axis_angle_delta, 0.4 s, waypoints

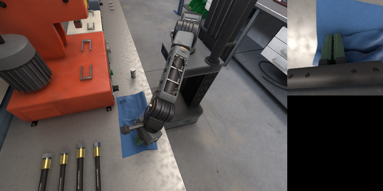R 491 547 22, 43 15 -89, 31 -95 0, 2. Camera 525 728 578, -15 -58 -80, -97 24 1

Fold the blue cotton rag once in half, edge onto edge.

position: 0.7 0.1 0.9; gripper: 0.0
